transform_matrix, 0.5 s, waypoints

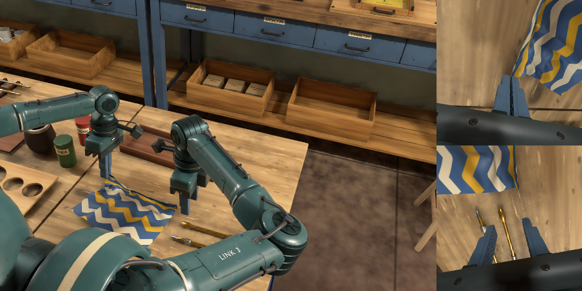R 496 -148 72, 0 0 -100, 100 0 0, 40. L 556 116 27, -20 0 -98, -98 -1 20, 2. Base. Camera -148 -415 816, 74 23 -63, 33 -94 4
right matrix: -0.004 1.000 -0.003 0.496 1.000 0.004 0.004 -0.148 0.004 -0.003 -1.000 0.072; gripper: 0.040
left matrix: 0.007 -0.979 -0.202 0.556 -1.000 -0.007 -0.004 0.116 0.003 0.202 -0.979 0.027; gripper: 0.002
base: 0.000 0.000 0.000

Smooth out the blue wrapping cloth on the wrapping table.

right matrix: -0.004 1.000 -0.002 0.496 1.000 0.004 0.004 -0.148 0.004 -0.002 -1.000 0.072
left matrix: 0.008 -0.987 -0.163 0.545 -1.000 -0.007 -0.005 0.114 0.004 0.163 -0.987 0.055; gripper: 0.000
